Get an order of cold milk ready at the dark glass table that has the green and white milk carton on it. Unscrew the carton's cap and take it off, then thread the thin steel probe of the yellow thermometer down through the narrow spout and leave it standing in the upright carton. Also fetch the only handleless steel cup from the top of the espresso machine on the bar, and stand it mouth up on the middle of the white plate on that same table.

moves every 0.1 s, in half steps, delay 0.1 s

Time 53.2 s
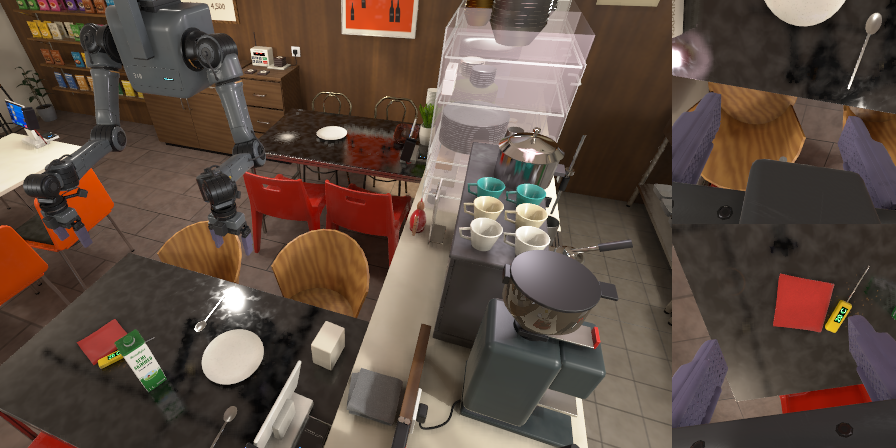C539 R279703483500600500594500465094e284655573 L417695461500600500406500535094e419660545

hold
B502504504
B507515514
B512529527
B517541539
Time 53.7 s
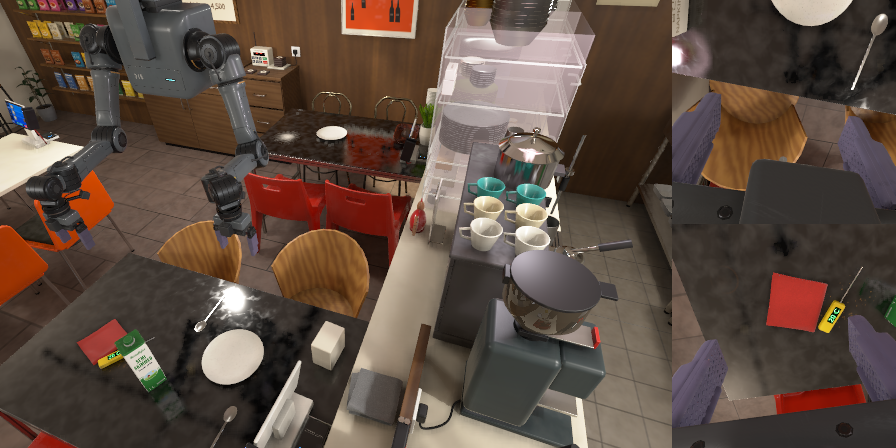C539 R289703475500600500595500469094e290655565 L428695460500600500405500531094e427660544

B520548546
B522551549
B521550547
B518544541
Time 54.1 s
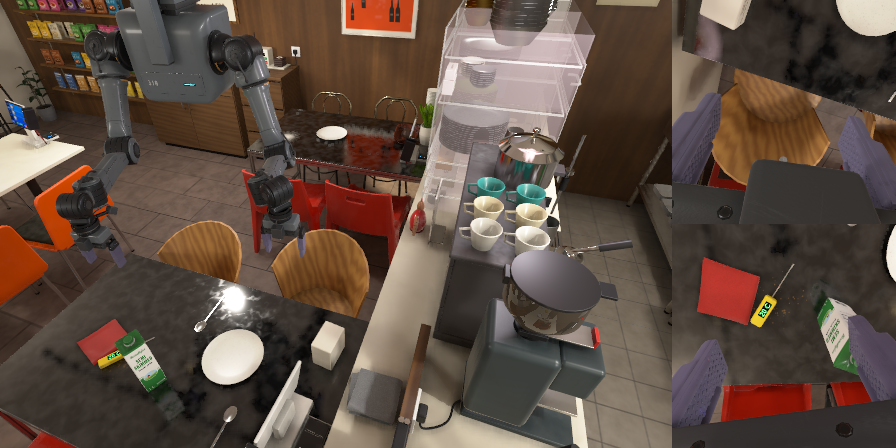C539 R322703454500600500598500482094e308655547 L462694457500600500402500518094e446660541

B514533531
B508519519
B502506507
hold
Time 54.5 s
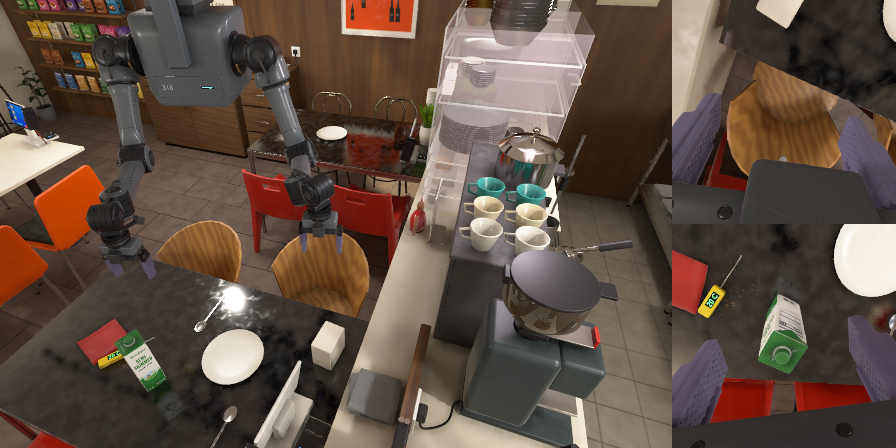C539 R346703444500600500599500490094e326655532 L484694458500600500400500510094e465660540

hold
hold
hold
hold
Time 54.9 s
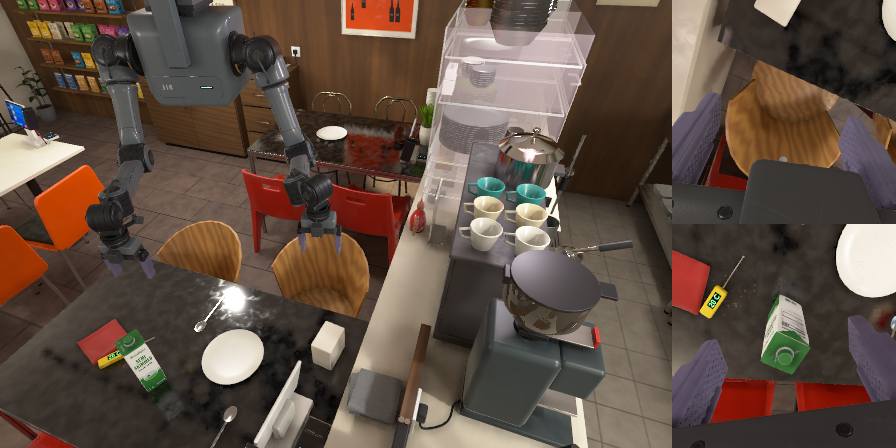C539 R344703444500600500599500490094e326655533 L483695458500600500401500510094e464660540

R495500485500504500500
R490500467500510500500
R484498442500516500500
R478500424500520500500
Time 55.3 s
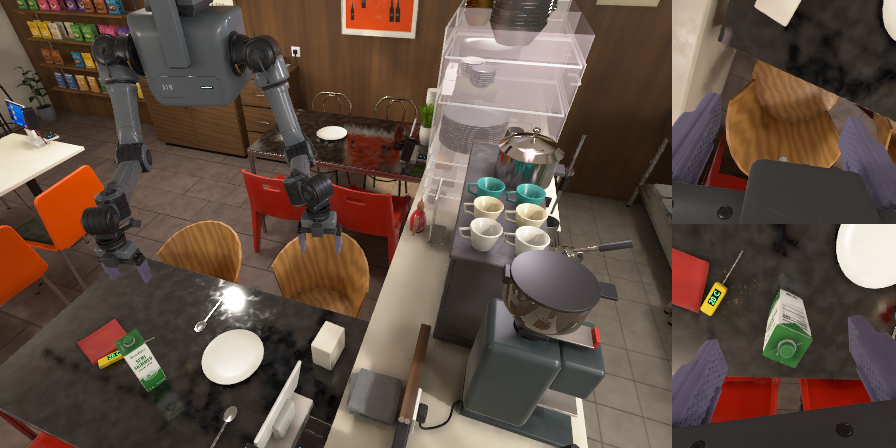C539 R343703439500600500599500485094e326653529 L483695458500600500401500510094e464660540

R473500414500522500500
R474500417500522500500
R480498436498518499500
R487498459497512501500
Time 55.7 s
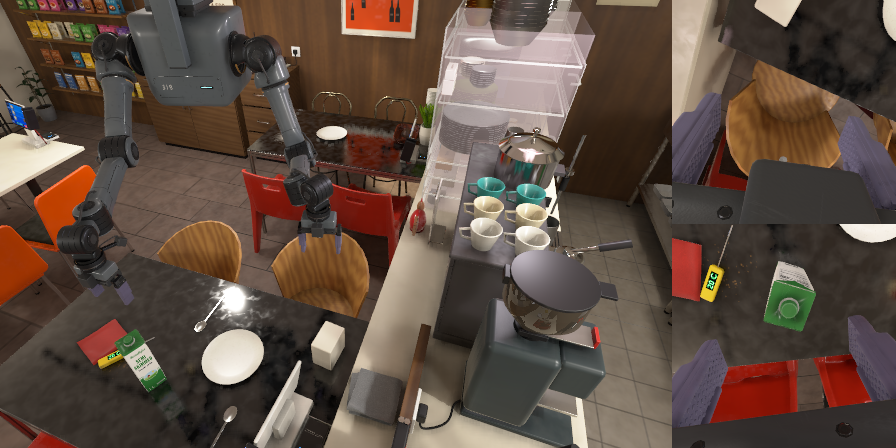C539 R338703421500600501595500469094e327638512 L483695458500600500401500510094e464660540

R494502481
hold
R500500500
hold
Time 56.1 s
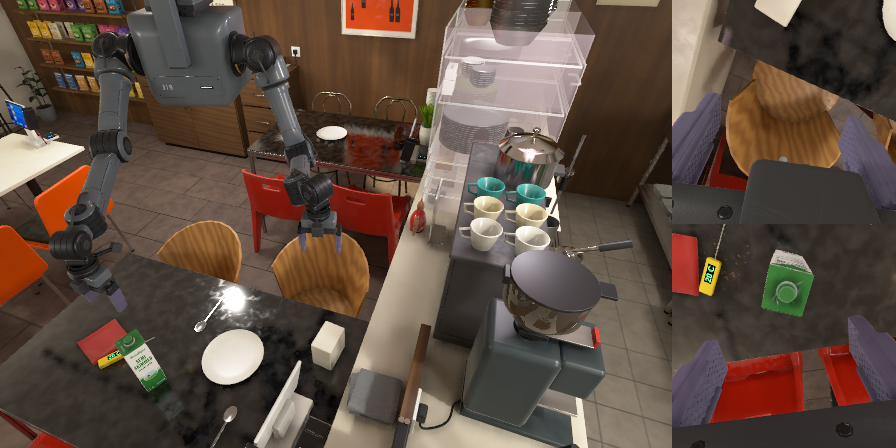C539 R337703417500600500594500465094e327630506 L483695458500600500401500510094e464660540

hold
L499500496499500497500
L500500489496500492500
L500500477492502487500
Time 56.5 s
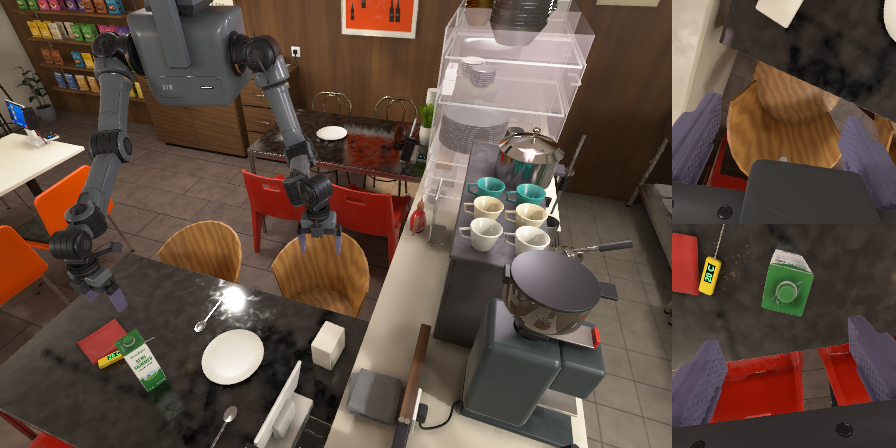C539 R336703417500600500594500465094e327630506 L483695457502600499401502510094e464660540

L498498463488504481500
L490496450483504477500
L484494437476506472500e496500499
L471488426468508472500e495502502
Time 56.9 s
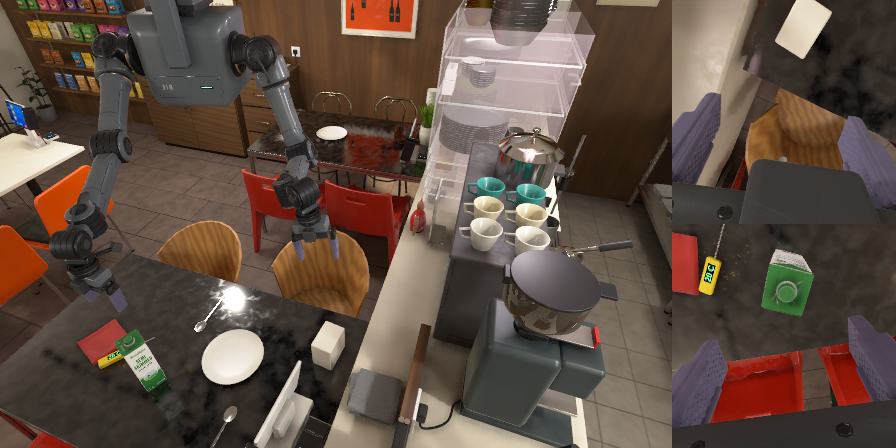C539 R336703417500600500594500465094e327630506 L482694448517598488402519512094e465660539

L453482416461512473500e500502500
L434474409454516475500e503500499
L410468407447520481500e502498501
L382464412442524490500e499500502
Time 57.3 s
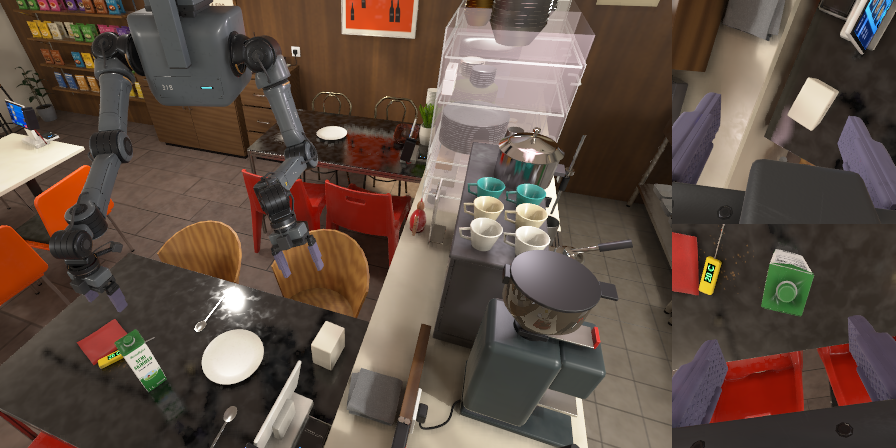C539 R337703417500600500594500465094e327630506 L470689429533584457410541511094e465659538

L355462424441530500500e499502504
L333462444444536510500e501502504
L315464467447542518500e503500503
L303470493453546526500e505500504
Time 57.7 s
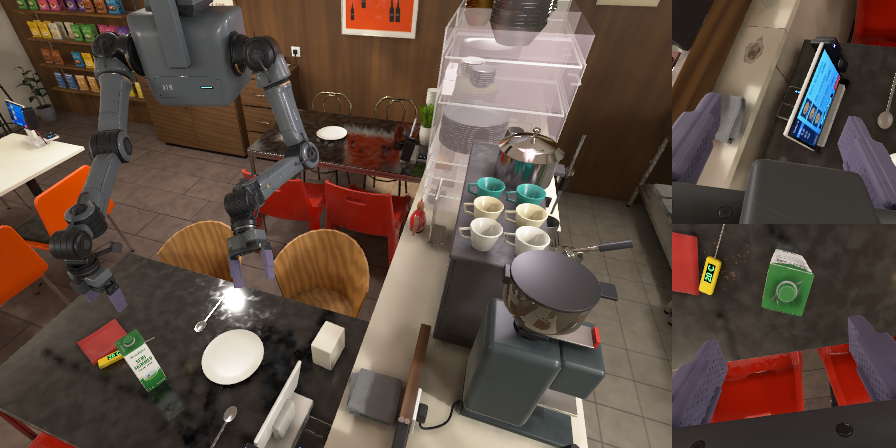C539 R336703417500600500594500465094e327630506 L437681414517557420412545513094e466659538

L302478522461548533500e509498503
L309488550470550536500e514496503
L326502573480550538500e521492501
L348518589493550538500e525490500
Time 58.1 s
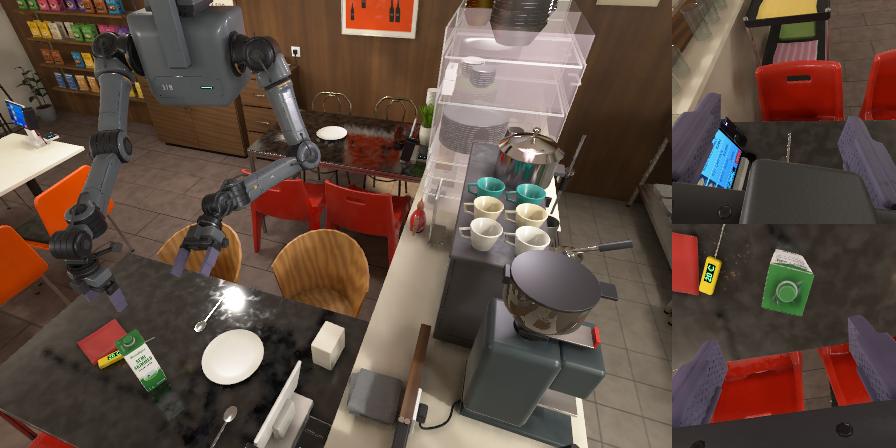C539 R336703417500600500594500465094e327630506 L395677420475533409411529535094e467659538

L378530593503546535500e526488498
L409534589510540527500e525488496
L437532577512532519500e523490495
L461526558512524515500e518492496
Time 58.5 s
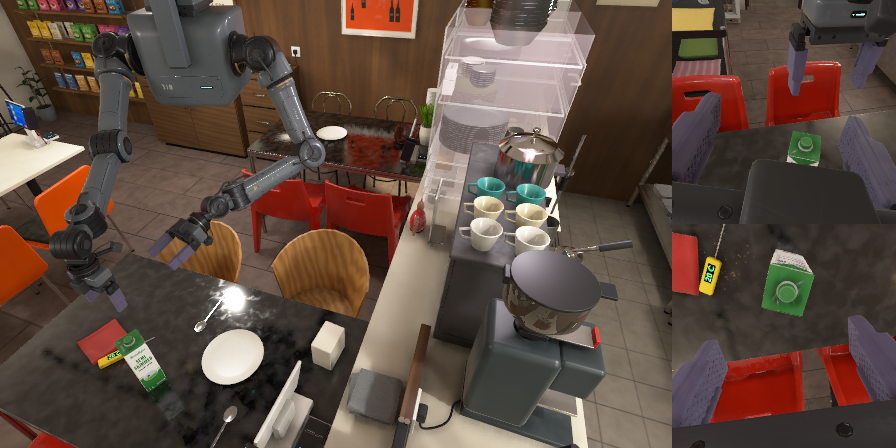C539 R336703417500600500594500465094e327630506 L370684440441526423422508562094e472657538

L477518536509514510500e511494498
L490508516
L499502504500502500500
hold
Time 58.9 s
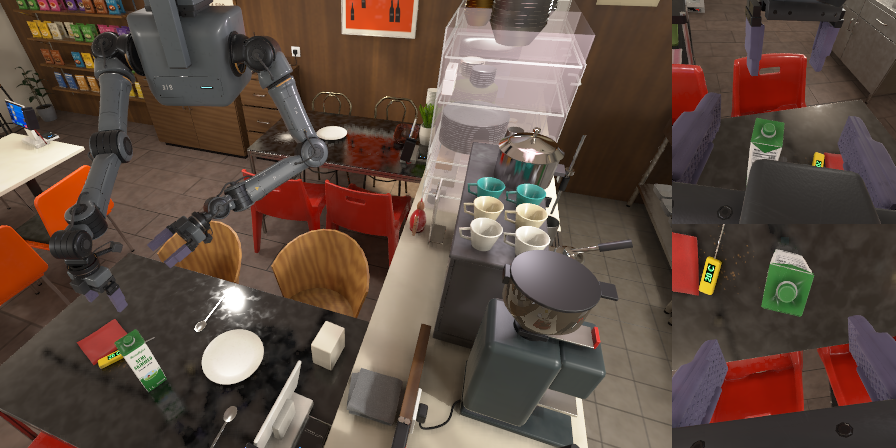C539 R336703417500600500594500465094e327630506 L366687447433526430428500569094e474656537

hold
hold
hold
R500498500 L500504500
Re499514502 L500512500e500512500
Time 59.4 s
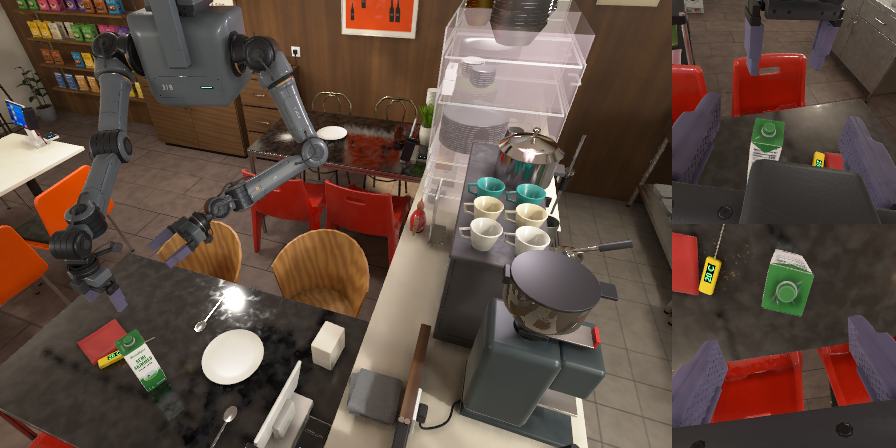C539 R336703417500600500594500465094e327630506 L366687447433526430428500569094e474655537

Re499524504 L500518500e500520500
Re499530504 L500520500e501524498
Re499530504 L500522500e501524498
Re499534504 L500528500e500530500
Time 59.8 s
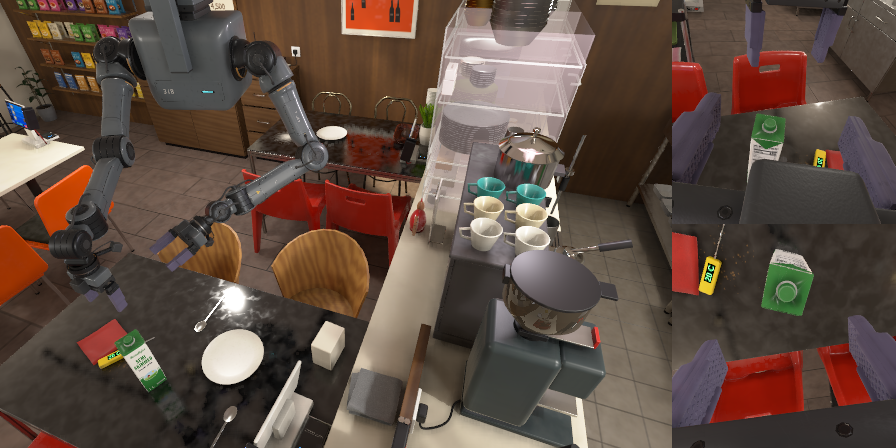C539 R336703417500600500594500465094e327635507 L366691447433526430428500569094e474659537

Re497536501 L500532500e500534500
Re497538501 L500534500e500536500
Re497538501 L500536500e500538500
Re498538499 L500540500e500538500
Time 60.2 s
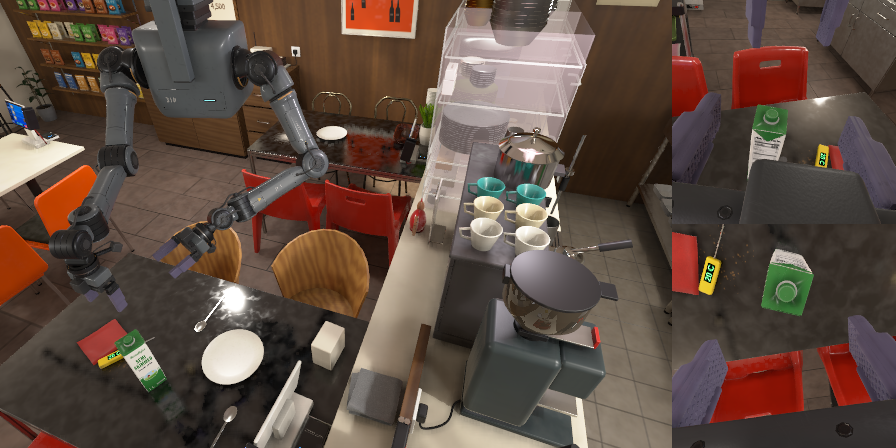C539 R337703417500600500594500465094e327645507 L366700447433526430428500569094e474668537

Re496536499 L500542500e500540500
Re497536497 L500542500e500540500
Re497536497 L500542500e500540500
Re497534497 L500542500e500540500
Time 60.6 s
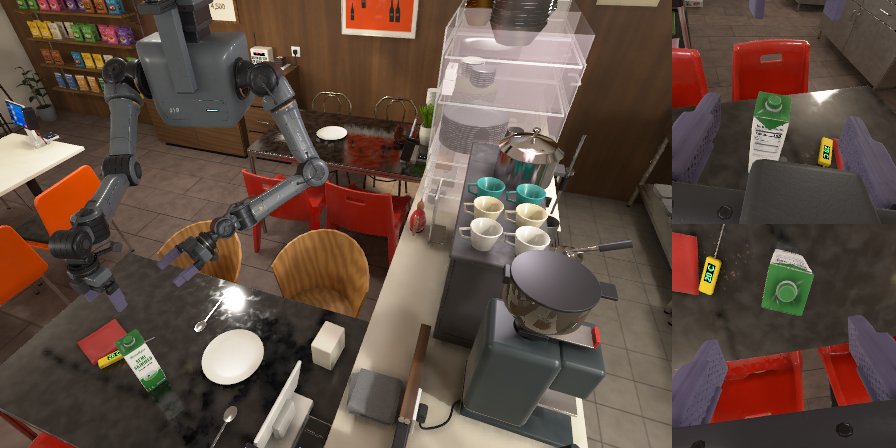C539 R336703417500600500594500465094e326652507 L366708447433526430428500569094e474675537

Re498532495 L500542500e500540500
Re498532495 L500540500e500540500
Re498532495 L500538500e500540500
Re498532495 L500534500e502538501
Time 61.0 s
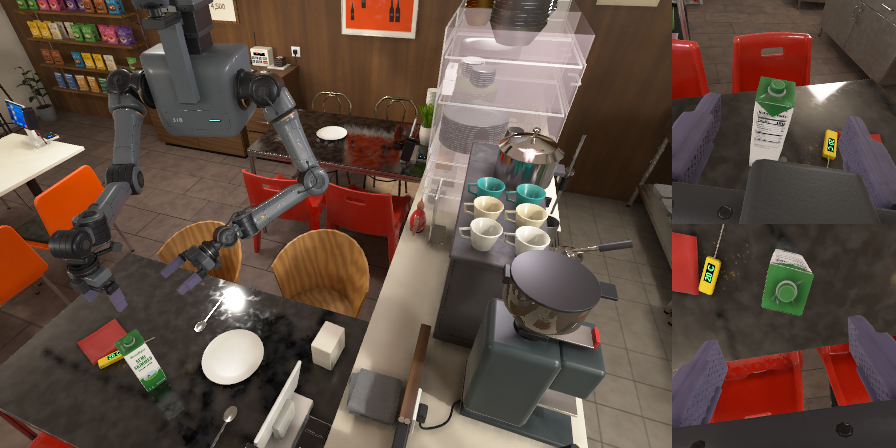C539 R336703417500600500594500465094e326661506 L366719447433526430428500569094e474686537

Re498530493 L500530500e503538499
Re498526493 L500528500e503534499
Re499520496 L500524500e500526500
Re501514496 L500518500e500518500
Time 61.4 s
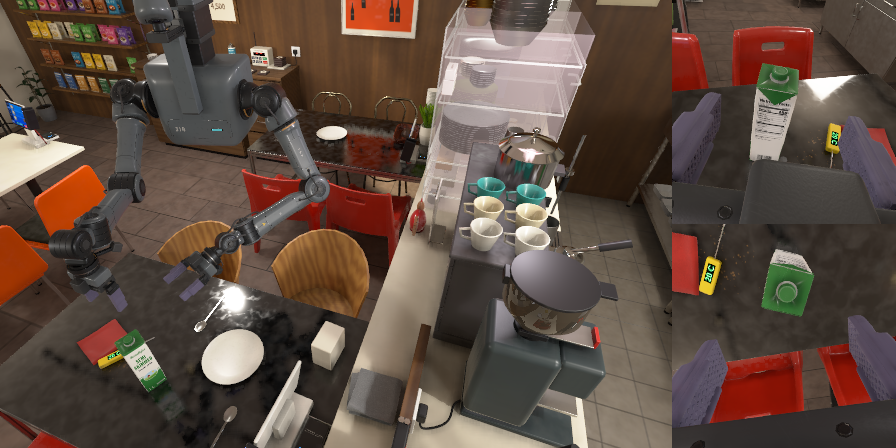C539 R336703417500600500594500465094e325667505 L366725447433526430428500569094e474693537

R500502500 L500514500e500514500
R500504500 L500510500e500510500
hold
hold
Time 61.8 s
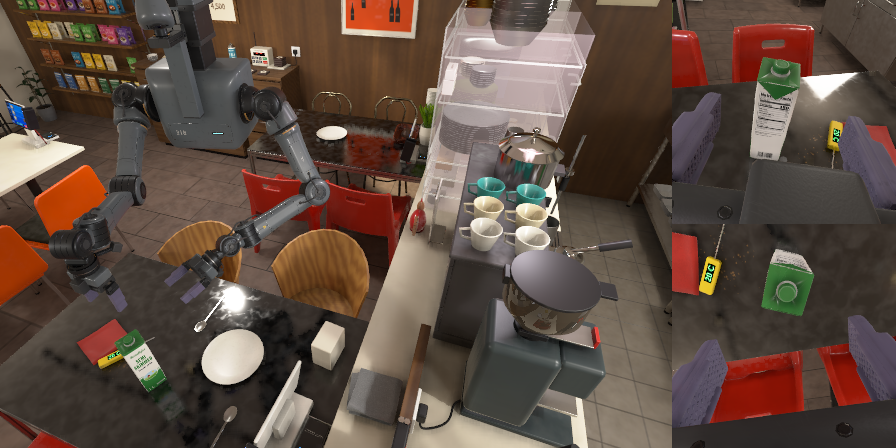C539 R336703417500600500594500465094e325669505 L366727447433526430428500569094e474695537

L500502500
R500508500e500506500 L500508500e500506500
R500520500e500518500 L500520500e500520500
R500534500e500534500 L500534500e500534500
R500544500e502542501 L499544502e500542500
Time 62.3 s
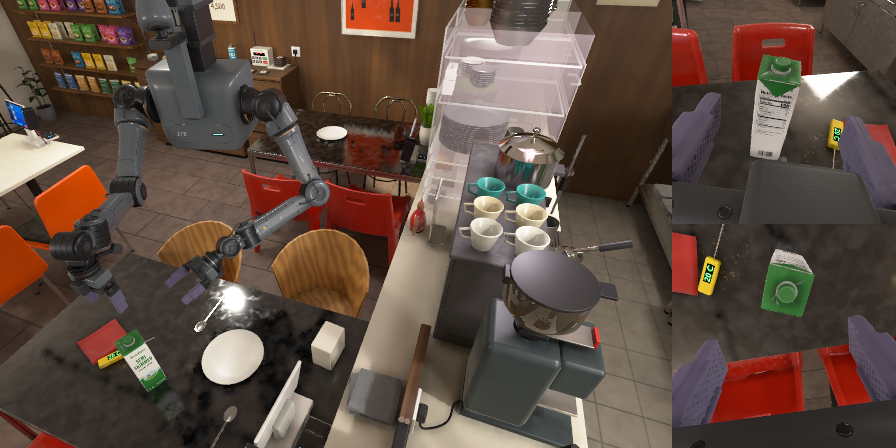C539 R336706417500600500594500465094e325673505 L366730447433526430428500569094e474699537

R502554501e501544503 L500552500e497544501
R500548500e501542503 L500548500e497542501
R499540502e500540500 L500542500e500540500
R500538500e500540500 L500540500e500540500
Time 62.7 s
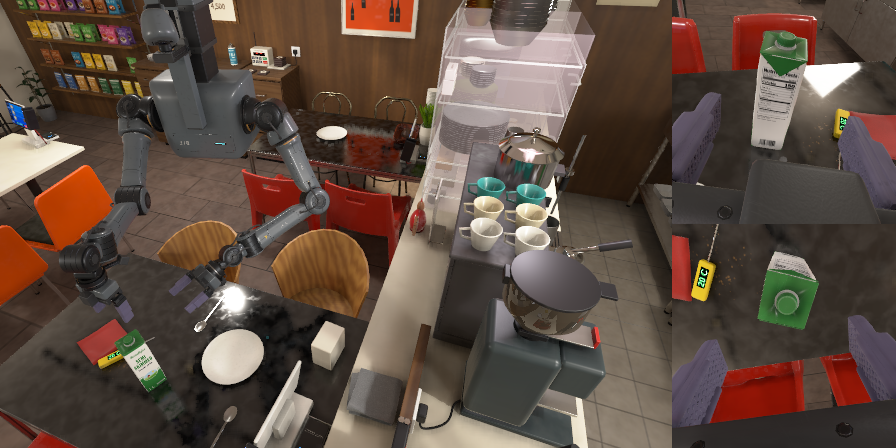C539 R336717417500600500594500465094e325682505 L366741447433526430428500569094e474709537

R500540500e500540500 L500538500e500540500
R500538500e500538500 L500538500e500540500
R500538500e500538500 L500538500e500540500
R500538500e500538500 L500538500e502540501
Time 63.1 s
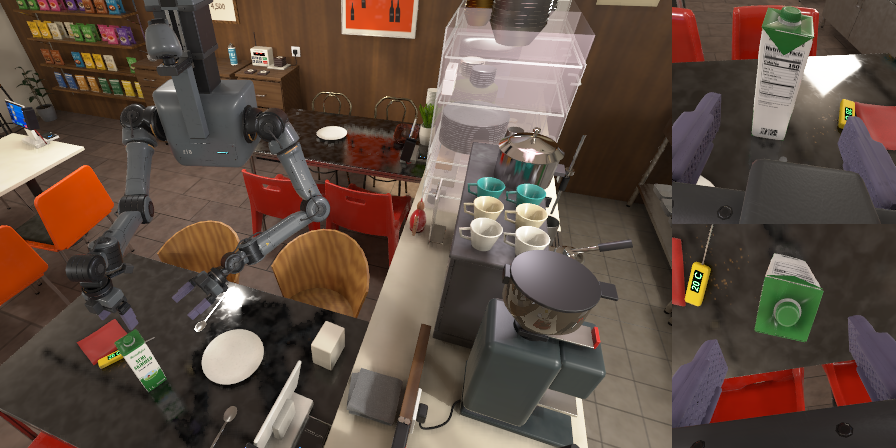C539 R336724417500600500594500465094e325689505 L366749447433526430428500569094e474716537

R500532500e501538498 L500532500e503538499
R500518500e501526498 L500518500e505526498
Re501510498 Le503510499
hold
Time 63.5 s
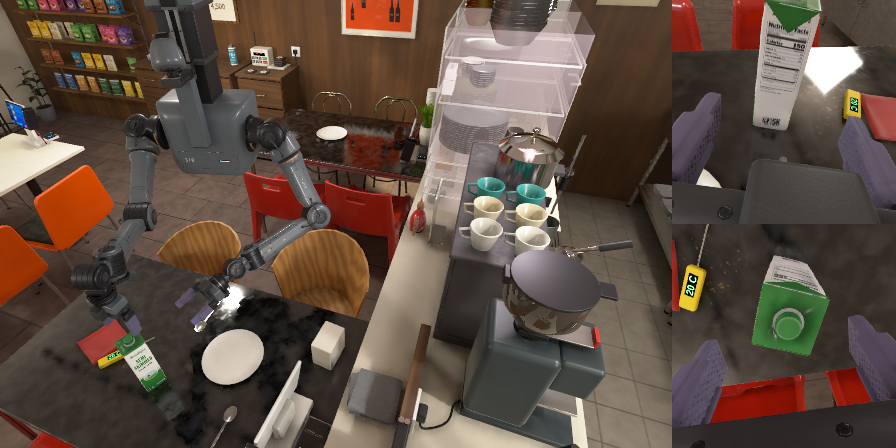C539 R336731417500600500594500465094e325697505 L366755447433526430428500569094e474724537

hold
hold
hold
L494504494
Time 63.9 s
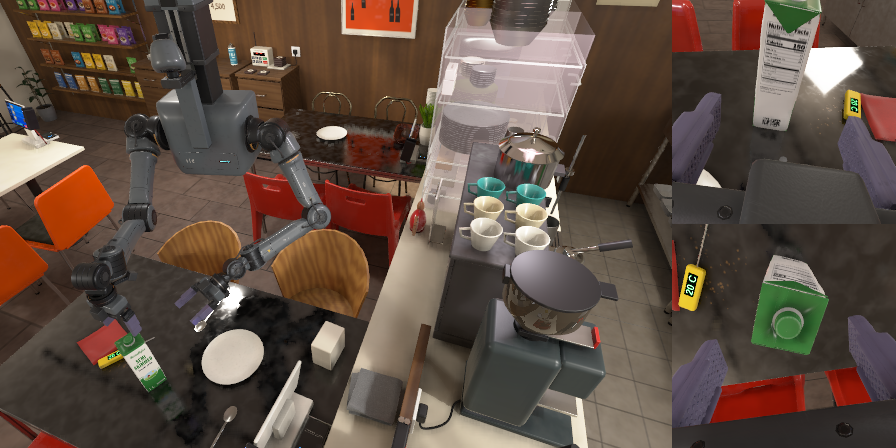C539 R336731417500600500594500465094e325697505 L366755447433526430428500569094e474723537

R500500500 L486508485
L476512472
L466516465500502500500
L458520456
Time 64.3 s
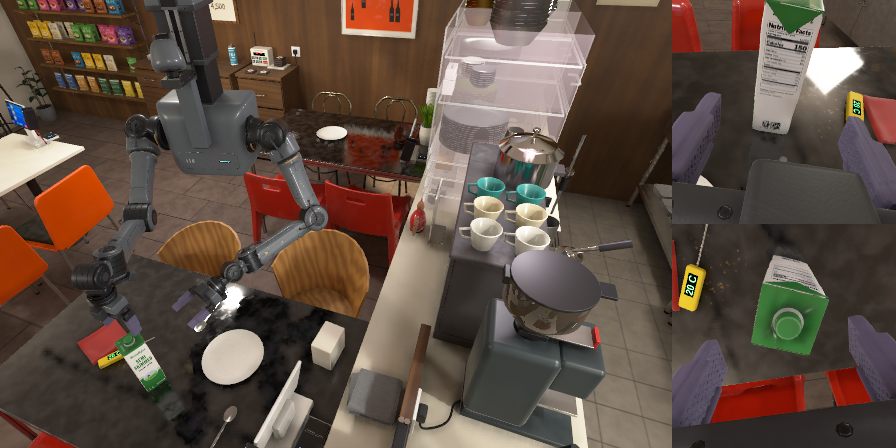C539 R336731417500600500594500465094e325697505 L363757443433526430428500569094e470724535

L456522451
L454522450499502502500
L453524452
L454522450
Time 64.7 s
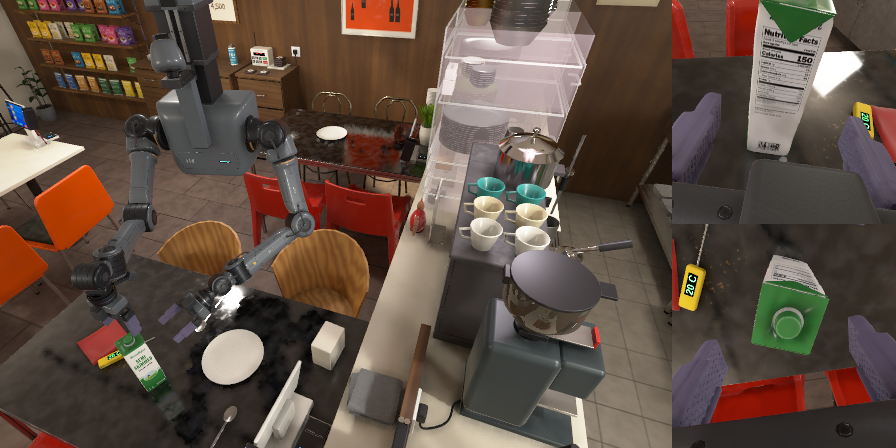C539 R336731417500600500594500465094e325697505 L353761433432525431429500570094e457725527

L452520449
L450520451503500499500
L451518451
L456516455
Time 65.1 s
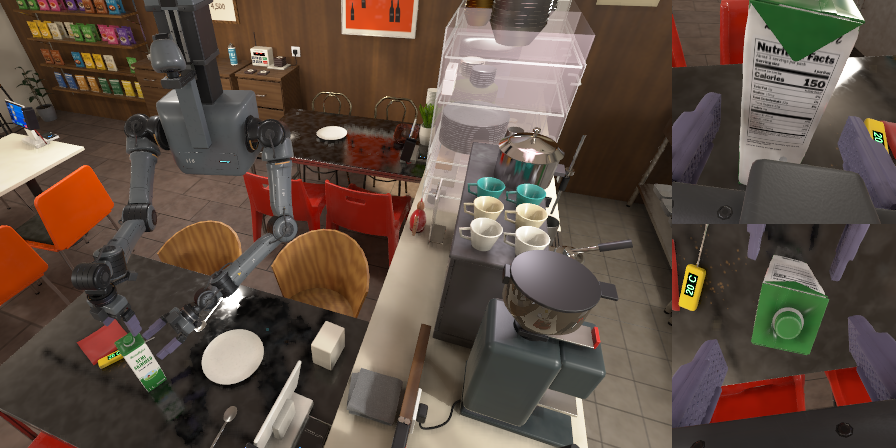C539 R336731417500600500594500465094e325697505 L340767420432525432429499571094e437721517

L462516463
L471512473
L481508481
L493504489
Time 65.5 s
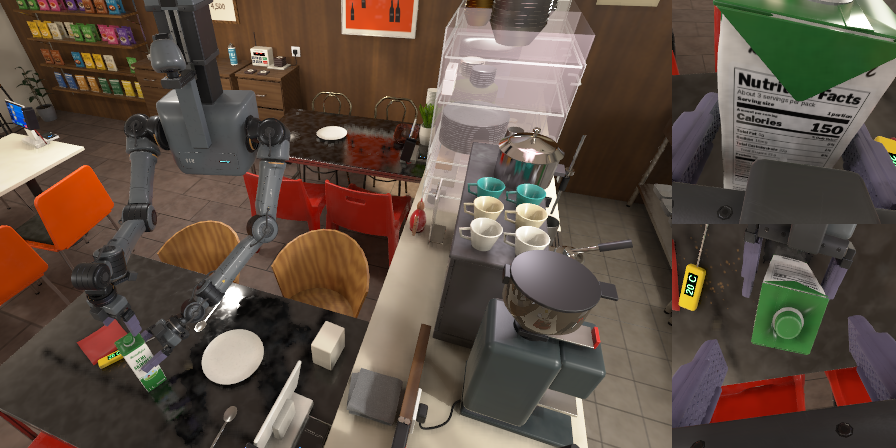C539 R336731417500600500594500465094e325697505 L333769412432525432429499571094e423716511

hold
hold
hold
hold
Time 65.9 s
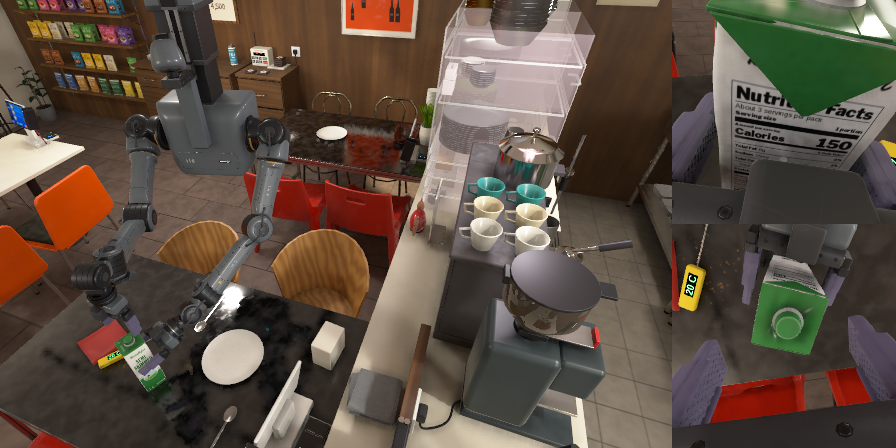C539 R336731417500600500594500465094e325697505 L332770412432526432429499570094e423715511

hold
L499500502
L497500501
hold
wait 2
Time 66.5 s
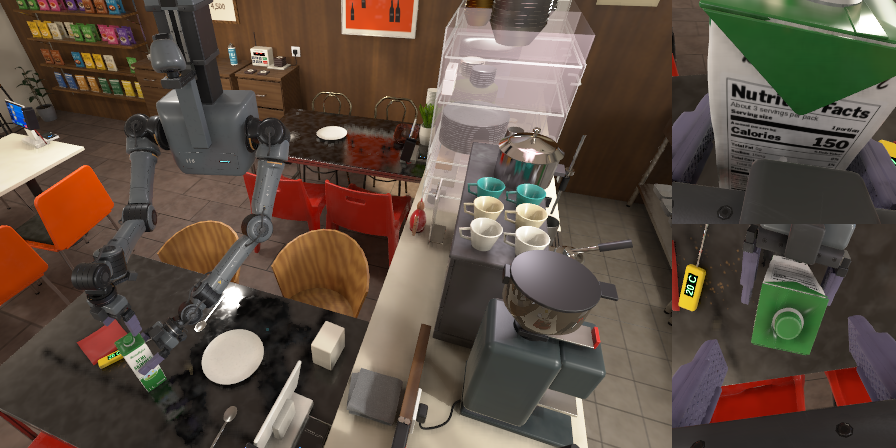C539 R336731417500600500594500465094e325697505 L332770412432526432429499570094e423715511

L503500499500500500494
L503502497
hold
L500500500
L499500502500500500494
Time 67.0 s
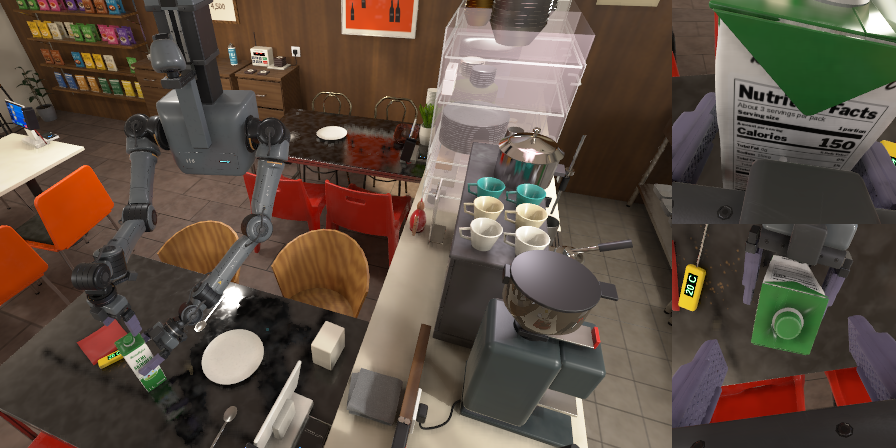C539 R336731417500600500594500465094e325697505 L332770411432526432429499570089e422715511

hold
L500500500500500500494
hold
L500500500500500500494
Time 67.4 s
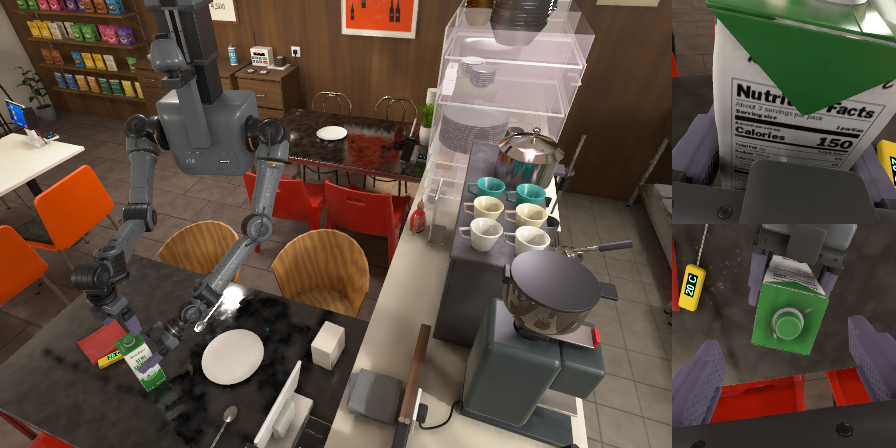C539 R336731417500600500594500465094e325697505 L332770412432526432429499570077e423715511

hold
L500500500500500500494
hold
hold
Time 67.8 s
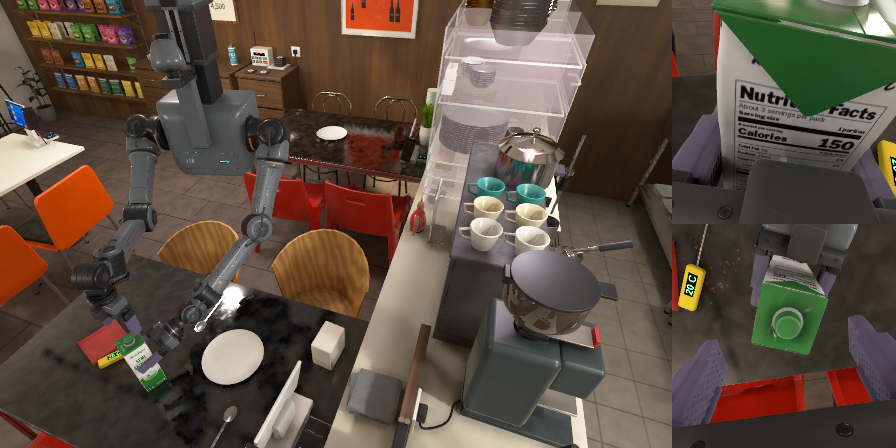C539 R336731417500600500594500465094e325697505 L333770411432526432429499570072e423715511

hold
hold
R501504498500500500494
R499508497500500500480
R499514496
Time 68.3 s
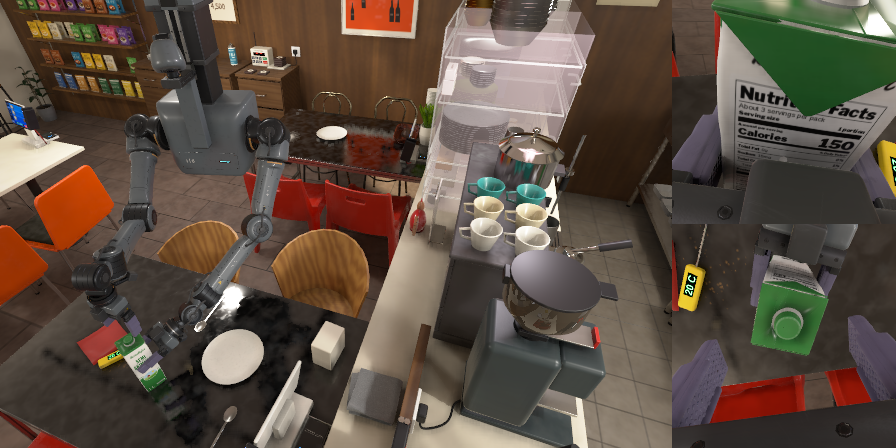C539 R336732417500600500594500465094e325697505 L333770411432526432429499570072e423715511

R500522494501500498462
R500526494
R498526493500502500475
R498528495
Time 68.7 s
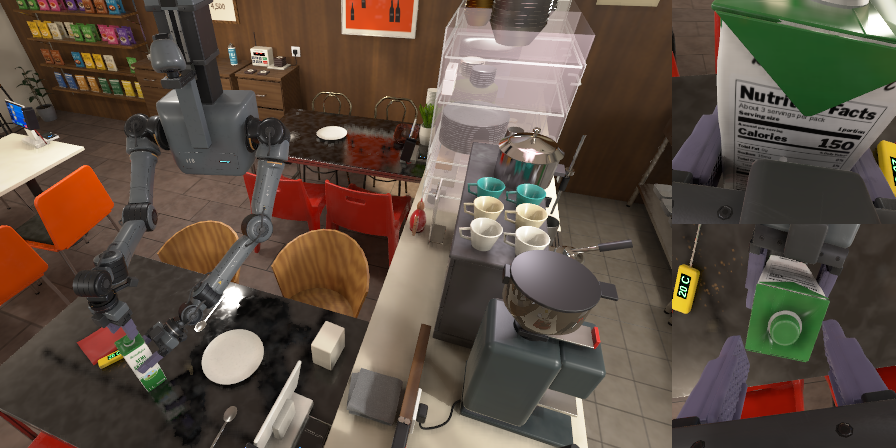C539 R336736416501600501594500465051e326696504 L333770411432526432429499570072e423715511

R499528496500500500496
R501528498
R500524500
R498518499
